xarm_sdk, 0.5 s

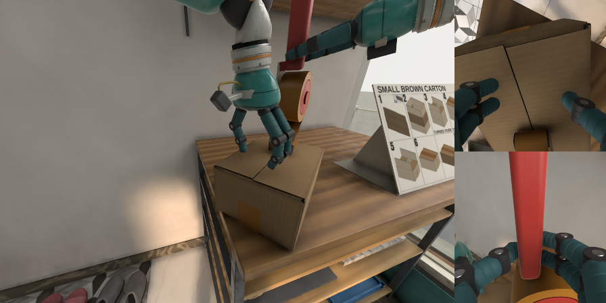R 568 -73 322, 54 80 -24, 84 -52 17, 15, tips 0 -18 144, 12 15 146, -12 14 146. L 490 -8 143, 9 -15 -98, 69 72 -4, 67, tips 0 43 145, 12 -42 147, -12 -41 147. Base. Head 8 24. Camera 199 13 270, 91 13 -41, 14 -99 0
right.set_servo_cartesian([567.6, -72.8, 321.6, 145.1, -72.8, 92.2])
right.set_gripper_position(103)
right.move_thumb(0.0, -17.7, 144.4)
right.move_index(11.5, 15.0, 145.9)
right.move_middle(-11.5, 14.4, 145.7)
left.set_servo_cartesian([490.4, -8.3, 143.2, -177.5, 9.8, 136.7])
left.set_gripper_position(453)
left.move_thumb(0.0, 42.8, 145.0)
left.move_index(11.5, -41.7, 146.5)
left.move_middle(-11.5, -41.2, 146.5)
base.move(0.0, 0.0, 0.0)
head.move(8.0, 23.9)

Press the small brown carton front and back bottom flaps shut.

right.set_servo_cartesian([567.9, -72.5, 315.4, 147.0, -72.6, 90.3])
right.set_gripper_position(5)
right.move_thumb(0.0, 6.5, 133.3)
right.move_index(11.5, -5.2, 136.7)
right.move_middle(-11.5, -8.1, 135.7)
left.set_servo_cartesian([496.2, 6.6, 145.9, -175.8, 12.0, 118.5])
left.set_gripper_position(454)
left.move_thumb(0.0, 43.2, 145.0)
left.move_index(11.5, -41.2, 146.5)
left.move_middle(-11.5, -41.6, 146.5)
base.move(0.0, -0.1, 0.0)
